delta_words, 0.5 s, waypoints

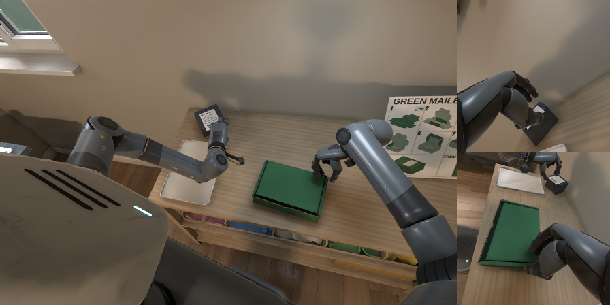R 218 734 379, 2 94 -34, -69 26 68, 26, tips 16 26 124, 25 68 125, 6 68 125, -13 40 67. L -128 734 616, -3 74 67, -6 67 -74, 34, tips 17 -22 124, 26 -72 124, 6 -72 124, -13 -40 67. Base. Camera 1649, -12 82 56, 99 15 0

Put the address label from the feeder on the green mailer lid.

R right 0 open 1t500500500i500500500m500500500r500500501 L left 44 up 29 away 49 tipaway 16 ccw 22 close 1t500500500i500501501m500500501r500500500
